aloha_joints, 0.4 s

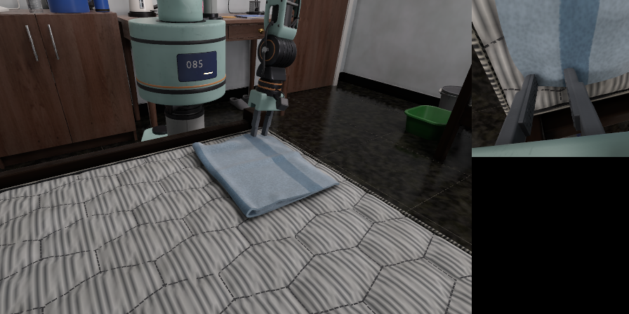R joints -21 63 -13 112 5 7 5, 483 30 557, 2 -19 -98, 7 -98 20, 30. Torso joints 29. Camera 1078 -413 914, -74 46 -50, 52 86 2
[-0.370, 1.100, -0.231, 1.959, 0.093, 0.124, 0.095, 0.37, 0.029]

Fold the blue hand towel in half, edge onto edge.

[-0.324, 1.098, -0.231, 1.981, 0.073, 0.097, 0.069, 0.38, 0.029]
